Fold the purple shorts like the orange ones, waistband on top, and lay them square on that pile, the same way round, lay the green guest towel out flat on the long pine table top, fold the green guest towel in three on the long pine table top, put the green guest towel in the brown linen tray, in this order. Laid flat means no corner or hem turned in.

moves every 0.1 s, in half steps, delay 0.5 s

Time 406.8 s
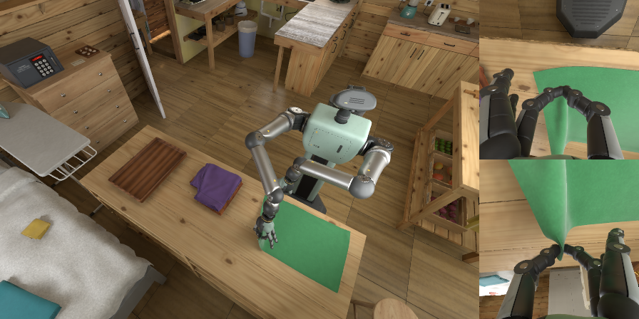C553 R535801346486595473586498449000t500494645i523585643m500511646r477578645e525707432 L571801413489599506585513449000t500511643i523422645m500503643r477423645e634705367

hold
L494502501500498500500t500486493i500497498m500518487r500496498
L483506503500496500500t500500499i500487493m500497498r500487493
L474512503499494498500t500515501i500486492m500476502r500481489
L465516503498492497500t500519502i500482489m500473503r500482489
L463520504498490497500i500485490m500473504r500487491
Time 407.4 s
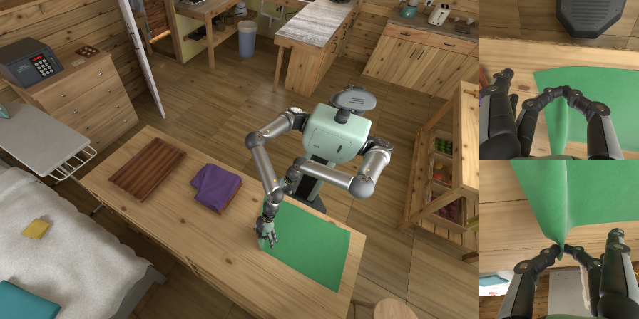C553 R535802346486595473586498449000t500494645i523585643m500511646r477578645e525707432 L571801413489599506585513449000t500511643i523422645m500503643r477423645e634705368

L464522506498490497500i500489491r500491493
L466524505497490495500
L468526504497490495500i500497497
L471530505498488497500i500498498
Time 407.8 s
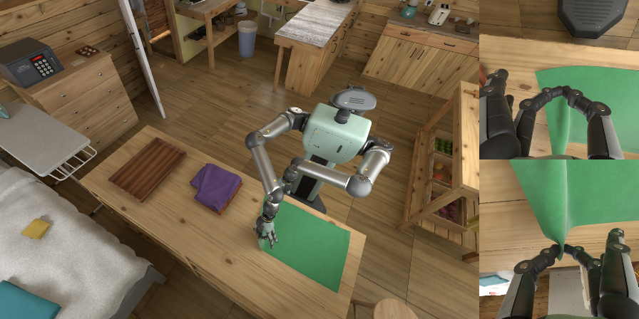C553 R535802346486595473586498449000t500494645i523585643m500511646r477578645e525707432 L567803413490599506586512451000t500513643i523413641m500498643r477413640e631706370

L475534505498488497500
L479538503498492497500
L482540501499494498500
L488540500i500498498
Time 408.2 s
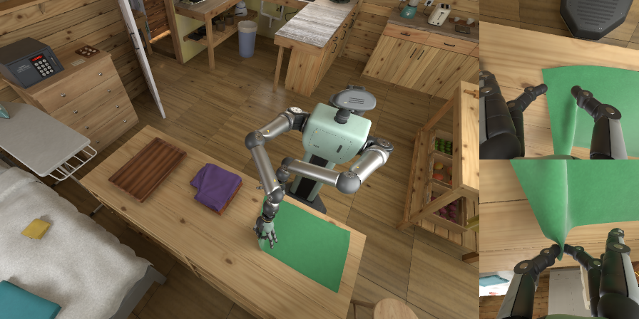C553 R535802346486595473586498449000t500494645i523585643m500511646r477578645e525707432 L559808414493600504590508457039t500529645i523401632m500472647r477398630e623710377

L493540499e488520516
L497532502
L499522503i500497498
hold
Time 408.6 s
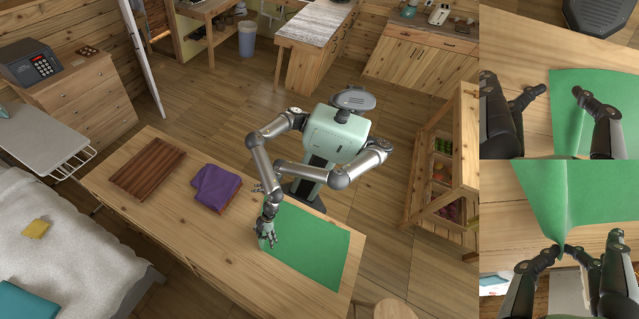C553 R535802346486595473586498449000t500494645i523585643m500511646r477578645e525707432 L553816415497600502593504464041t500530645i523402633m500472647r477398629e617716384

Li500496497
L501504502i500495496
Lt500501500
hold
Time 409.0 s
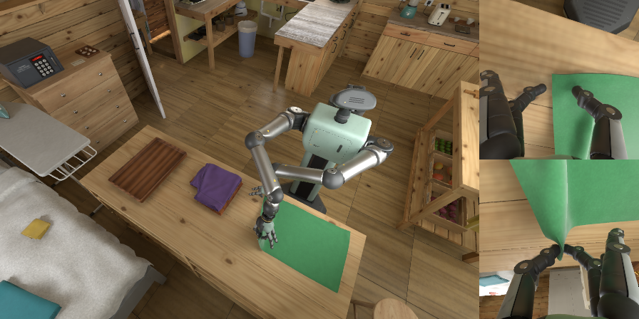C553 R535801346486595473586498449000t500494645i523585643m500511646r477578645e525707432 L550824415497600502594503466041t500530645i523404634m500472647r477398629e614720387

hold
Lt500497501m500504500
Lt500496501m500506500
hold
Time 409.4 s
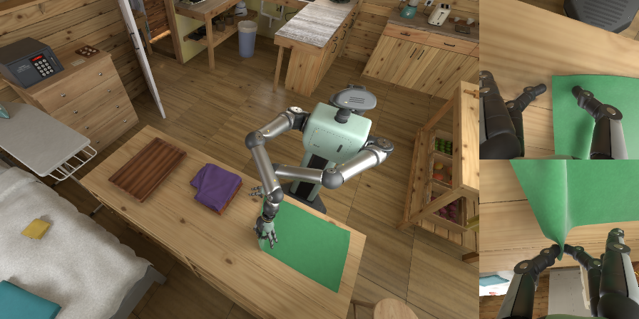C553 R535802346486595473586498449000t500494645i523585643m500511646r477578645e525707432 L550825415497600502594503466041t500530645i523400631m500472647r477398629e614721388

Lt500495500m500506500
Lt500494500m500506500
Lm500506500
Lt500498500m500506500
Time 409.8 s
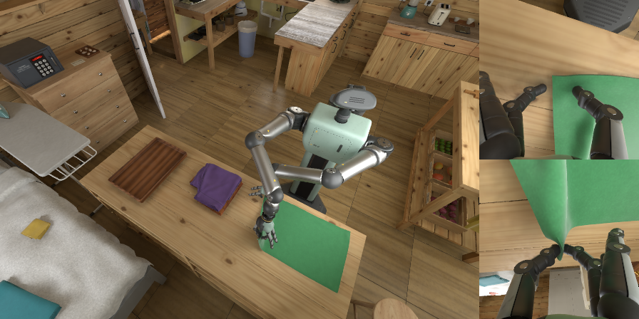C553 R535802346486595473586498449000t500494645i523585643m500511646r477578645e525707432 L550825415498600502594503466040t500530645i523397629m500473647r477398629e613721388

Lt500501500m500506500
Lt500501500m500506500
Lm500506500
Lm500506499
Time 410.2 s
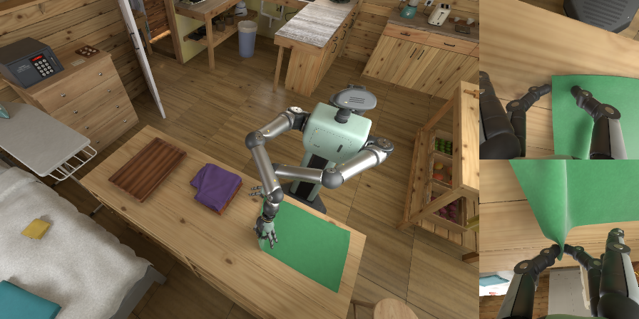C553 R535802346486595473586498449000t500494645i523585643m500511646r477578645e525707432 L550825415498600502594503466030t500528645i523397629m500480647r477398629e613721388

Lm500506499
Lm500506499
Lm500505500
Lm500505500
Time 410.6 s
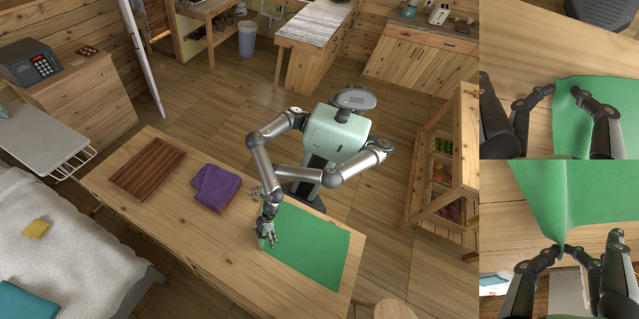C553 R535802346486595473586498449000t500494645i523585643m500511646r477578645e525707432 L550825415498600502594503466024t500528645i523397629m500486647r477398629e613721388

Lm500505500
Lm500505500
Lt500495499i500501501m500507497
Lt500486496i500504503m500518490r500503502
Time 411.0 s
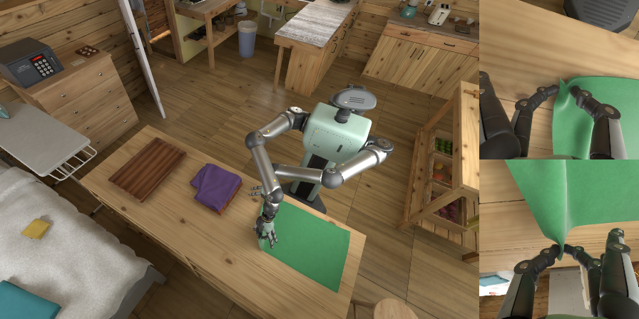C553 R535802346486595473586498449000t500494645i523585643m500511646r477578645e525707432 L550825415497600502594503466017t500528645i523397629m500493646r477398629e613721388

Lt500478492i500506505m500527481r500506505
Lt500478492i500506505m500525482r500506505
Li500506505r500506505
Li500506505r500506505
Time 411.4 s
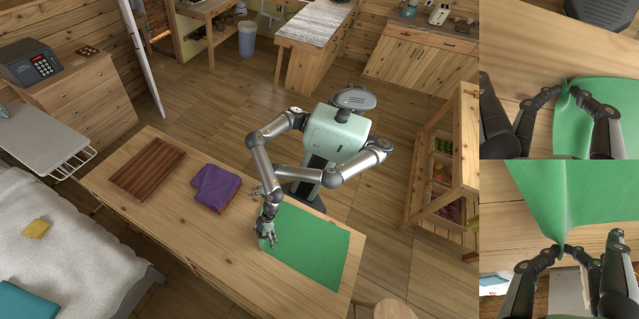C553 R535802346486595473586498449000t500494645i523585643m500511646r477578645e525707432 L550825415497600502594503466012t500528645i523397629m500498647r477398629e613721388

Li500507505r500507505
Li500507505r500507505
Li500504503r500505503
Li500504503r500505503
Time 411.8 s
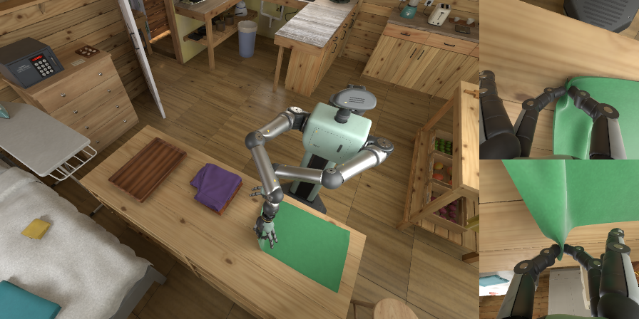C553 R535802346486595473586498449000t500494645i523585643m500511646r477578645e525707432 L550825415497600502594503466001t500523643i523403634m500504643r477403634e614721388

Li500502501
Li500501500r500504502
Li500499499r500504502
Li500502501
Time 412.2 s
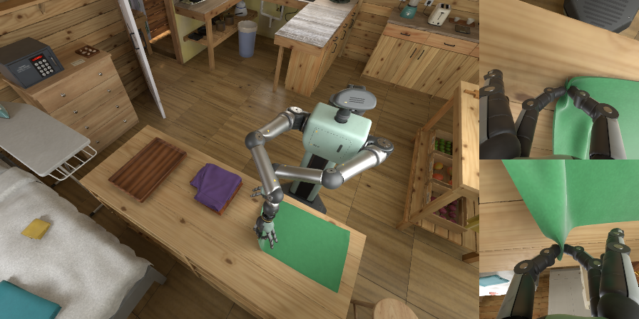C553 R535802346486595473586498449000t500494645i523585643m500511646r477578645e525707432 L550825415497600502594503466001t500523643i523410639m500504643r477410639e614721388

Li500504502r500504502
hold
Li500504502r500503501
Li500504502r500502501
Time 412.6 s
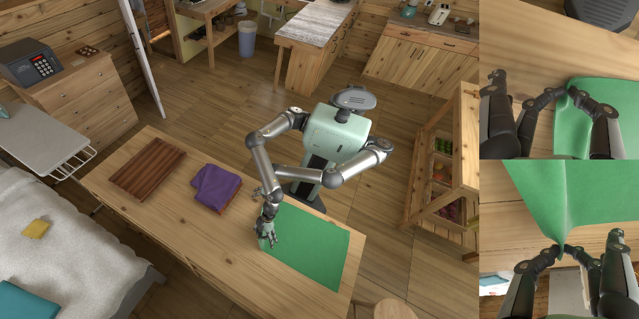C553 R535802346486595473586498449000t500494645i523585643m500511646r477578645e525707432 L550825415497600502594503466001t500523643i523413641m500504643r477415642e614721388

Lr500502501
Li500503501r500502501
Li500502501
Li500502501
Li500502501
hold
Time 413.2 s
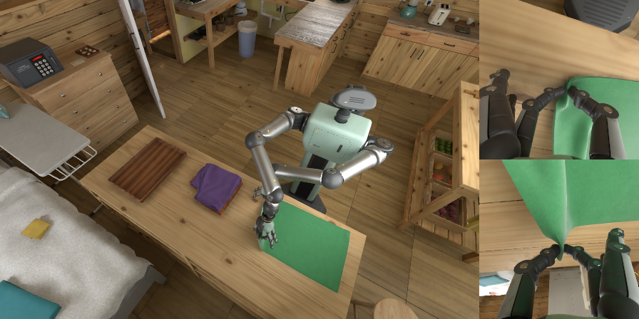C553 R535802346486595473586498449000t500494645i523585643m500511646r477578645e525707432 L550825415497600502594503466001t500523643i523419644m500504643r477420645e614721388

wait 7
L506492503
L511482503501502502500
L516472500499504503500
L520462496500506504500
L525456495502508503500
L528458493502508503500
L529460495502510503500
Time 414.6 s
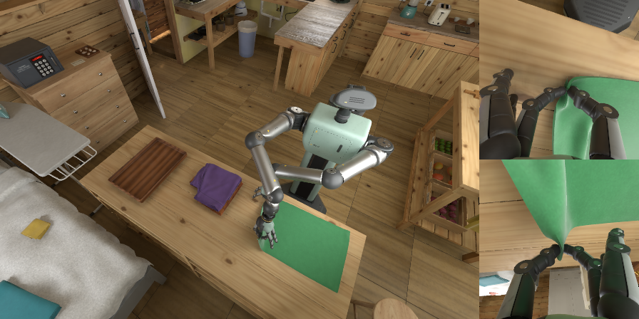C553 R535802346486595473586498449000t500494645i523585643m500511646r477578645e525707432 L551825415497600502594503466001t500522643i523422645m500504643r477422645e614721387

L530464497502510503500
L533464498502510503500
L536466498502510503500
L537466496502510503500
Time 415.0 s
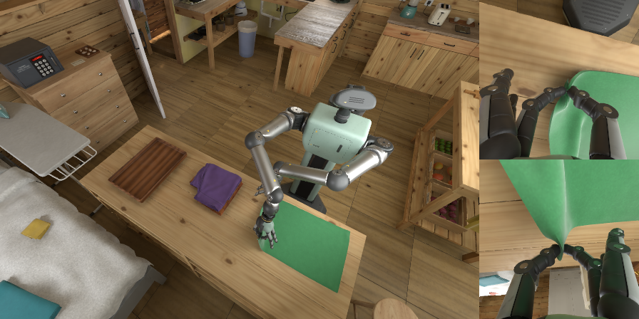C553 R535802346486595473586498449000t500494645i523585643m500511646r477578645e525707432 L554818415495600502592506462001t500522643i523422645m500504643r477422645e618716382

L535470497502508503500
L530476500501506502500
L523484501501504502500
L514490501e513490495
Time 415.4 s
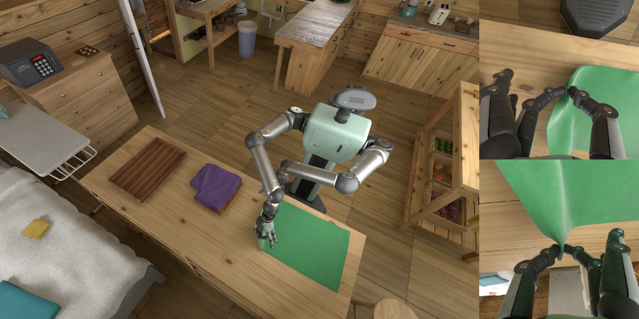C553 R535802346486595473586498449000t500494645i523585643m500511646r477578645e525707432 L560810414492600504589509455001t500522643i523422645m500504643r477422645e624710375

Re505500497 L505496502500502500500
hold
hold
L503500501
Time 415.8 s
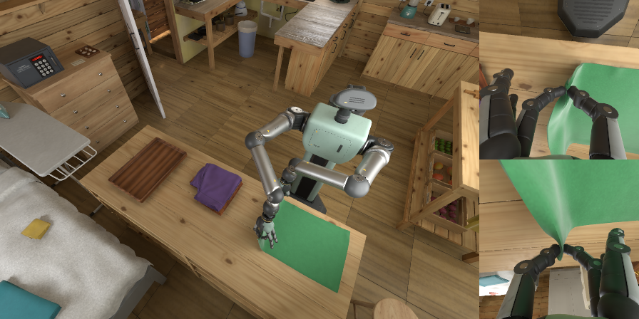C553 R535802346486595473586498449000t500494645i523585643m500511646r477578645e525707432 L567803413490599506586512450001t500522643i523422645m500504643r477422645e631706369

hold
hold
hold
R513490495 L514494497501500502500
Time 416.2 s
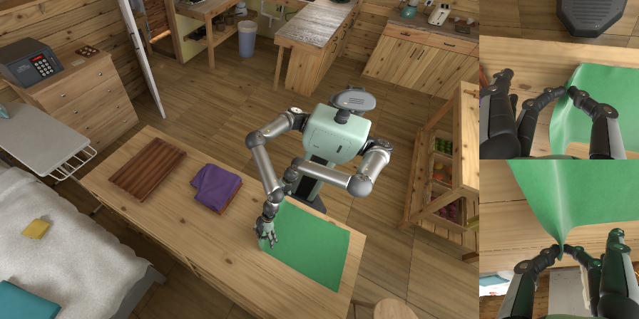C553 R535801346486595472586498449000t500494645i523585643m500511646r477578645e525707432 L568802413489599506585512449001t500522643i523422645m500504643r477422645e633705369

R525484488498500501500 L525486491
R538478479 L538480481502500503500
R549478473498500501500 L549476477503500505500
R555478472496500500500 L554478474504500507500
R558480472 L556482473504500507500
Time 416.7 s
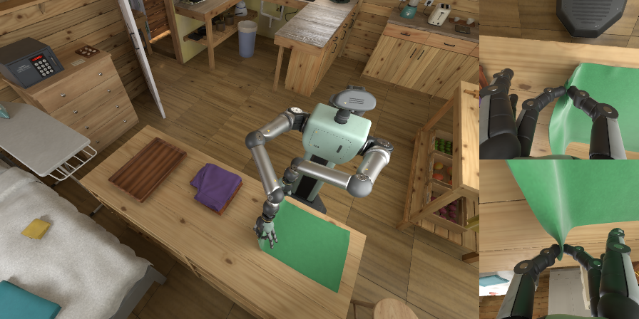C553 R535801346486595473586498449000t500494645i523585643m500511646r477578645e525707432 L569802413489599506585512449001t500522643i523422645m500504643r477422645e633705369

R557486471497500502500 L554488474503500505500
R558494468e550502466 L554492474503500505500
R558498468496500500500 L555498472505500504500
R556498469 L556504469506500506500e581508473
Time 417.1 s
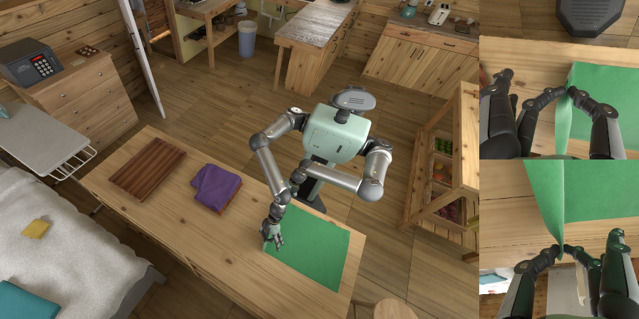C553 R544797340486595471586498450000t500494645i523585643m500511646r477578645e530706428 L577798408486599508585516449001t500522643i523422645m500503643r477422645e641703363

R556504469496498500500 L556508469504500507500
R554506470494498501500 L555510472503500505500
R553512473494500501500 L555514472503500505500
R552516474495500503500 L554516470504500507500
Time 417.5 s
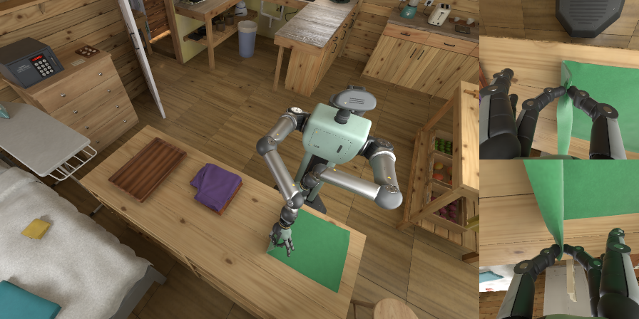C553 R556795333485594469586497450000t500494645i523585643m500511646r477578645e538705422 L588796402481598511584521450001t500522643i523422645m500503643r477422645e657703355

R552520474495500503500 L551518469504500507500t500481493
R549522473494500501500 L550520470504500507500
R546530477494498501500e551526481 L545526475504500507500
R541534479494498501500 L538532479503500505500e565526505
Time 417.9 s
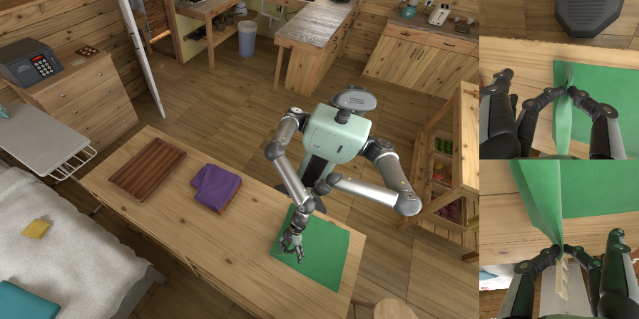C553 R568796326485593465587495450000t500494645i523585643m500511646r477578645e548707416 L600798395477596514583527451001t500522643i523422645m500503644r477422645e674705350

R539542483494498501500 L536540482503500505500
R533550486494500501500 L530542484503500505500t500481493
R526556490495500498500 L527548487504500507500
R519554494495498498500 L521550488504500507500m500525482
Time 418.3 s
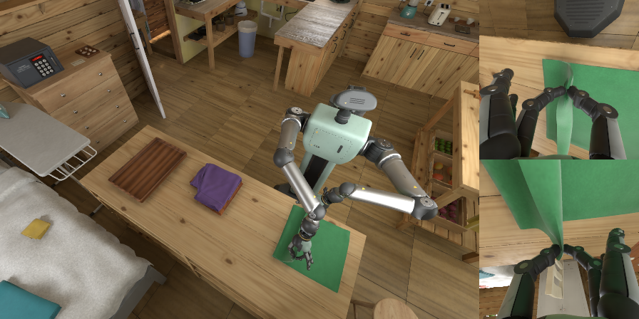C553 R579802319484591462587495450000t500494645i523585643m500511646r477578645e558713411 L611803388472594517581533452001t500522643i523422645m500503644r477422645e694711348

R511544496 L513542495504500507500
R506532499496498500500e510538497 L507532501
R501516502497500499500 L504516503
hold
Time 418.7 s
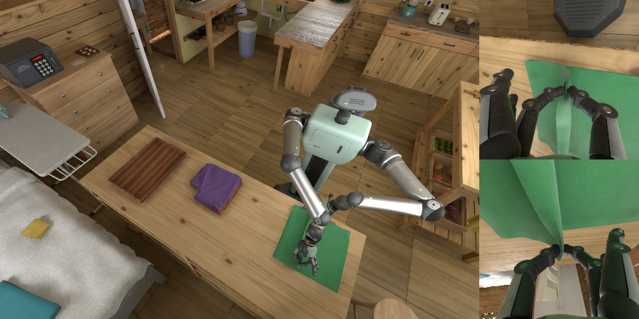C553 R587812315483590459587494451000t500494645i523585643m500512646r477578645e567719408 L619812384468593519579538452001t500522644i523422645m500503644r477422645e707718349

hold
hold
L499500503501500502500
hold
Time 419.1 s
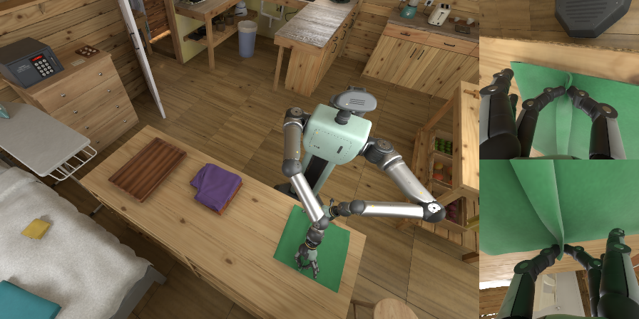C553 R589821313484589456588492453000t500494645i523585643m500512646r477578645e570728407 L622820382464591522578542453001t500521644i523422645m500503644r477422645e714725351

hold
R498498505
hold
L499498503
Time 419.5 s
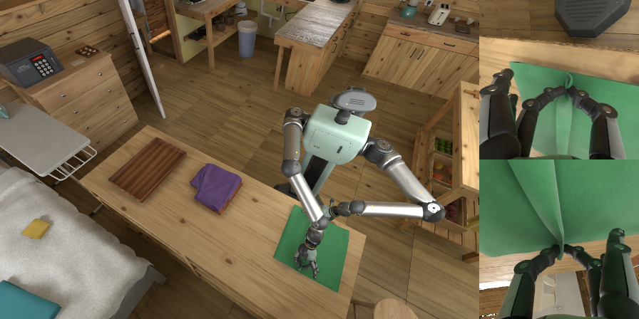C553 R589821313484589456588492452000t500494645i523585642m500512646r477578645e570729407 L621820382464591521578542453001t500521644i523422645m500503644r477422645e714726351

hold
hold
R492490507 L492490507499500498500e483488494
R483480511 L484482513498500497500
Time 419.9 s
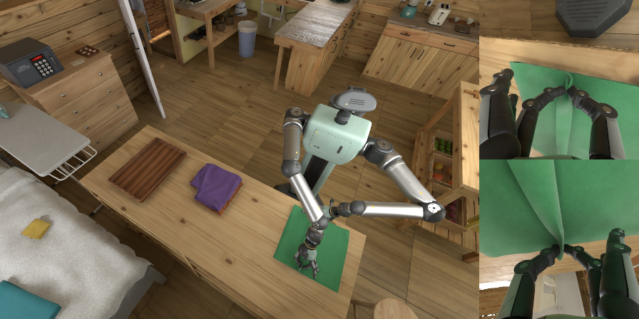C553 R589821314484589456588492452000t500494645i523585642m500512646r477578645e570728407 L621820382463590522578543454001t500521644i523422645m500503644r477422645e715726351

R475470516502500499500 L474474519495500496500
R469464519503502501500 L467468523494500494500
R467460518503502501500 L463464525495500491500t500481492
R469462517503500501500 L465466524494500490500
R476470511504502503500 L472474520492500486500
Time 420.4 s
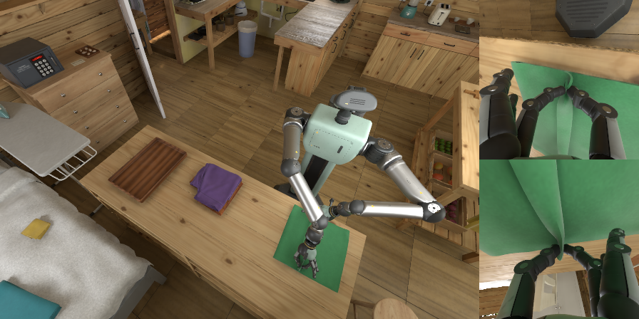C553 R588820314484589456588492452000t500494645i523585642m500512646r477578645e569728407 L621819383464591522578542453001t500521644i523422645m500503644r477422645e713725351

R490486506505502502500 L484486513490500483500
R509508495 L505506502492500486500
R525526488498500501500 L521524493495500491500
R532536487 L528536489496500493500e503512498
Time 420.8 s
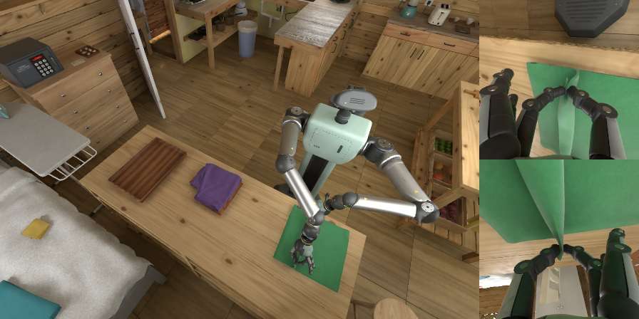C553 R582813318484589458587493452000t500494645i523585642m500512646r477578645e562722409 L614813387469593518580536452001t500521644i523422645m500503644r477422645e702720348

R525538488 L524538489496500493500
R515532494 L514534492497500495500
R508526498498500501500 L506526499498500497500
R503512501 L502514503
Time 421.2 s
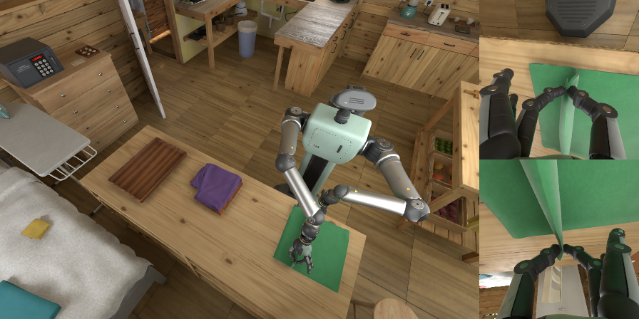C553 R581812317483590460587495451000t500494645i523585642m500512646r477578645e562720409 L612812388479597513583525450001t500522644i523422645m500503644r477422645e688715347

L499504503497500499500
hold
hold
hold
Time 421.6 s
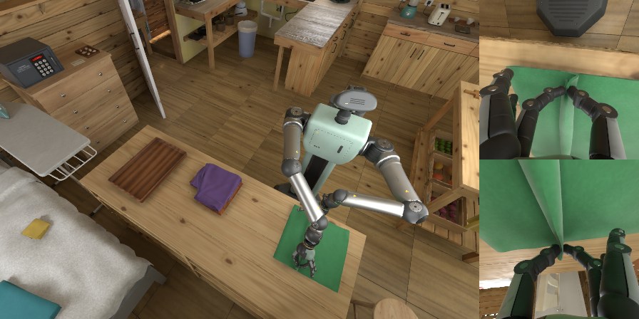C553 R586820314482590460587495451000t500494645i523585642m500512646r477578645e570727407 L617820385483598511584520450001t500522644i523422645m500503644r477422645e688719347

hold
L498498505
hold
L497498504
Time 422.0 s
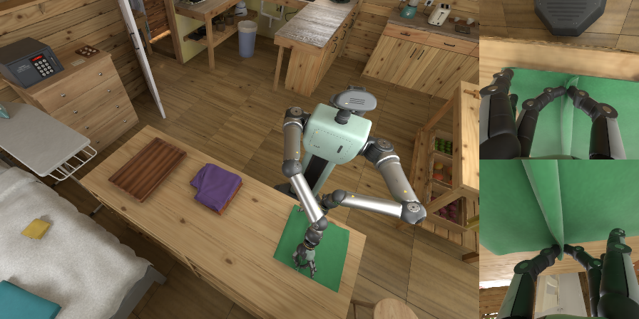C553 R586821314482590459587495451000t500494645i523585642m500512646r477578645e571729407 L617821385483598509584519450001t500522644i523422645m500503644r477422645e687720347

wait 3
R501490502 L504490500502500503500
R504482500498500501500 L510484497505500509500
R508484498 L515484494507500512500
R512490498497500502500 L518488492508500514500
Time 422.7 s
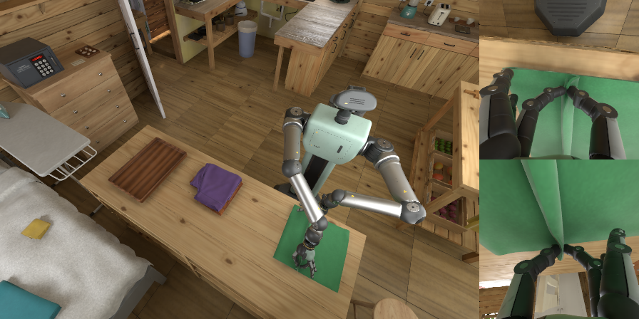C553 R586821314482590459587495451000t500494645i523586642m500512646r477578645e571729407 L617821386483598509584519450001t500522644i523422645m500503644r477422645e687720347

R511496496 L519492489509500516500
R511500496497500502500 L517496490510500517500
R506500499 L511500496507500512500
hold
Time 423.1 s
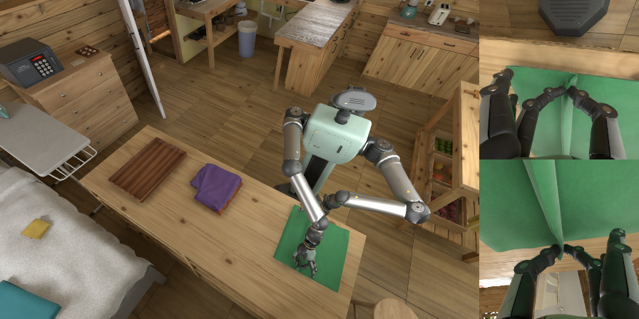C553 R587819314482589459587495451000t500494645i523586642m500512646r477578645e571728407 L618819385479597512583524450001t500522644i523422645m500503644r477422645e692720347

hold
R497498504
hold
Ri500504497 L501498502
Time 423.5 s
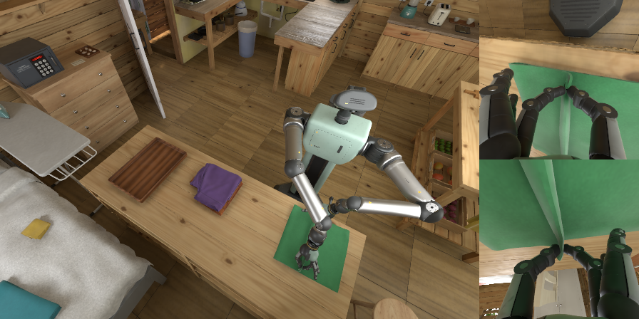C553 R590819312480588457587496451000t500494645i523586642m500512646r477578645e574728406 L622818383468593518580537452001t500521644i523422645m500503644r477422645e709722349

Rt500516490m500473485r500502499 Lt500484494i500497498m500520486r500497499
Rt500499497i500511492m500491495r500512493 Lt500494498i500487493m500499497r500487493
Rt500481500m500511500r500518489 Lt500506501i500481488m500475502r500484491
Rt500480500i500517487m500518501 Lt500509501i500482489m500469502r500481487
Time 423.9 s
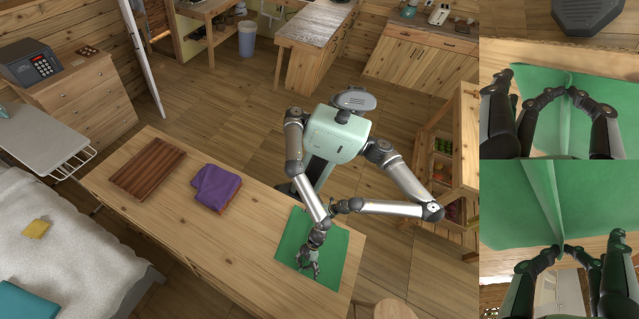C553 R589819312480588457587495451000t500494645i523586642m500512646r477578645e574728406 L622818383467593519579538452001t500521644i523422645m500503644r477422645e711723350

Rt500475500m500521501r500513491 Lt500512502i500487491m500468502r500486489
Rt500485500i500509492m500512501r500510492 Lt500508501i500491493m500483501r500491492
Rt500492500 Lt500504501m500494501
Rt500498500 Lt500501500
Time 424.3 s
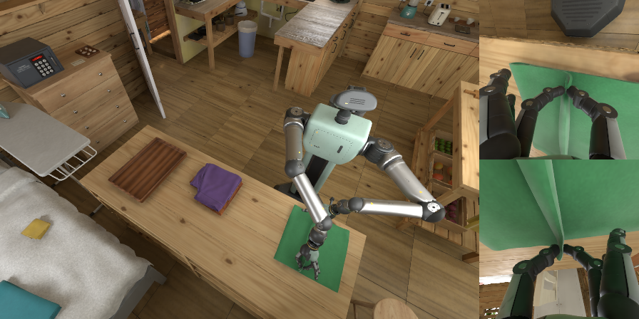C553 R590819312480588457587496451002t500492644i523588641m500511646r477584642e574728406 L622818382467593519579538452003t500521643i523416642m500500644r477415642e711723350

Rm500499500 Lm500502500
hold
Lm500501500
hold
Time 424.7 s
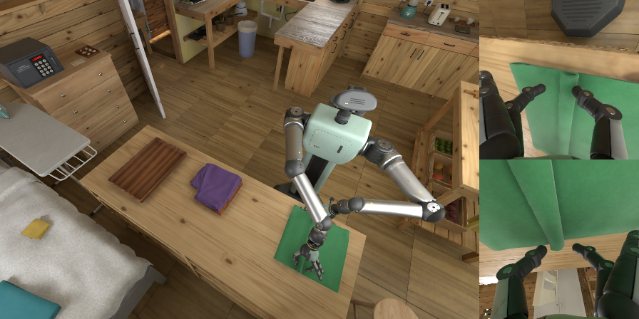C553 R590819312480588457587496451042t500470645i523601630m500530647r477600631e574728406 L622818382467593519579538452043t500530645i523399631m500470646r477399630e711723350

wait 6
R497500504t500496500m500504500 L499500503498500497500t500503500m500497500
R498502505502500499500 L501502502496500493500t500504500m500496500e474488494
R498504505t500497500 L501504502493500488500
R497504504502500499500 L501506502491500484500
R498508505 L502510503490500483500
R498506505501500497500 L501508502491500484500
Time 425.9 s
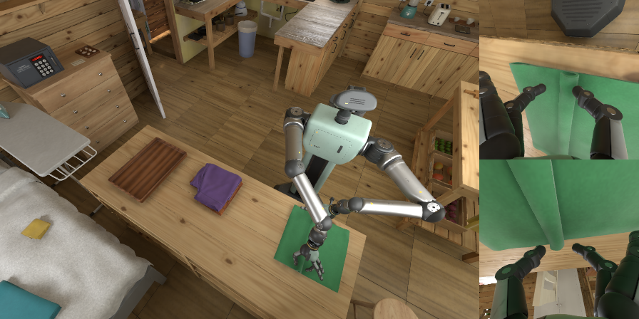C553 R590819312480588457587496451043t500469645i523602629m500529647r477603629e574728406 L622818382467593519580538452042t500531645i523397629m500471647r477398629e711723350

R498506505503500496500 L501508502491500484500
R496504505 L503506501490500483500
R497506504502500499500 L504506503489500483500
R497506504502500499500 L501506502490500485500
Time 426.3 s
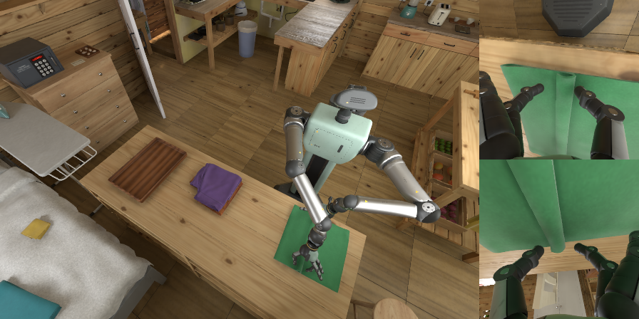C553 R589820312481589458587496451049t500466645i523602629m500533647r477603629e575729406 L622820382476596514583527451049t500534645i523397629m500467647r477398629e704720348

R498504505502500499500 L501506502492500486500
L501504502494500490500
R498500505
hold
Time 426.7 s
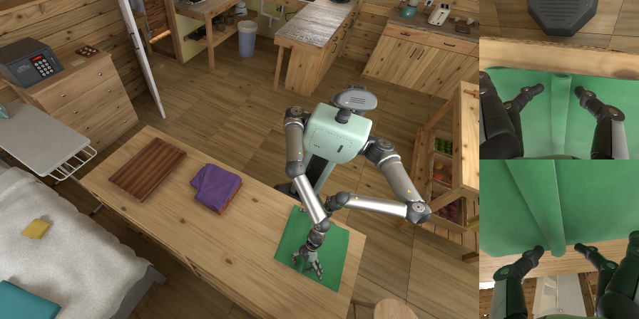C553 R589822313482590460587495451049t500466645i523602629m500533647r477603629e575730406 L623822382488599507585514449049t500534645i523397629m500467647r477398629e692719347

L499498503
R499498503
hold
Rt500499501
